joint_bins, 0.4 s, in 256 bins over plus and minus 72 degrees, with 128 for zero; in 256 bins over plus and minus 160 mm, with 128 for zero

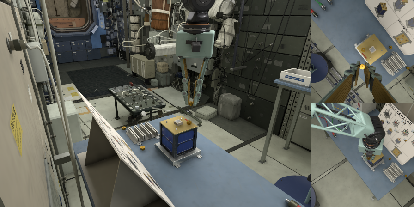R joints 21 39 94 0 46 -64, 794 -294 1024, 0 0 -100, 69 -73 0, 16. Torso joints 152. Camera 1262 250 1327, -45 -79 -42, -87 50 -1

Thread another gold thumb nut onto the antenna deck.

127 134 120 128 129 97 15 128
